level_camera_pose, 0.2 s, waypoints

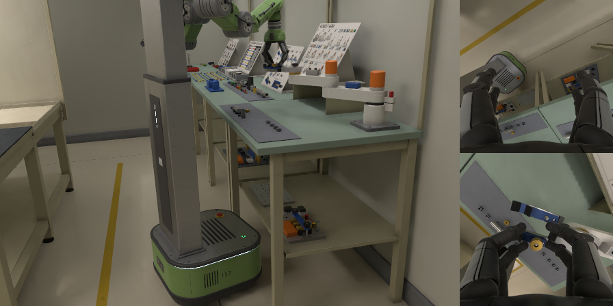R 203 177 1895, 4 100 7, 91 0 -41, 31, tips 18 -23 146, 18 23 147, -18 24 147, -18 -22 146. L -391 204 2209, 0 100 0, 27 0 96, 126, tips 18 74 147, 18 -74 147, -18 -74 147, -18 74 147. Base. Camera 1196, -1 30 95, 100 4 0
R551544724504600507591500459031t500500500i500500500m500500500r500500500 L402551802500600500527500596126t500500500i500500500m500500500r500500500 B500500500

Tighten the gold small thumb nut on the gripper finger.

R551545724504600508591500459031m500501500r500498501
